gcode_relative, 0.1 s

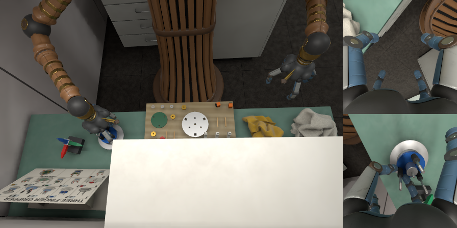R 549 -396 78, 0 0 -100, 55 -83 0, 25, tips 0 -22 178, 135 0 165, 0 22 178, -137 0 166. L 340 499 109, 0 0 -100, -1 -100 0, 150, tips 0 85 179, 85 0 179, 0 -84 179, -84 0 179. Base. Camera 861 50 1125, -33 -10 -94, -1 99 -10

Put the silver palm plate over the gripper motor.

T1 G91 G1 X0.1 Y-0.1 Z11.6 A0.0 B0.0 C0.0 S25.0
T1 M100 (index) 2.9 0.0 -2.0
T1 M100 (ring) -1.7 0.0 -1.6
T2 G91 G1 X0.0 Y0.0 Z0.0 A0.0 B0.0 C0.0 S150.2
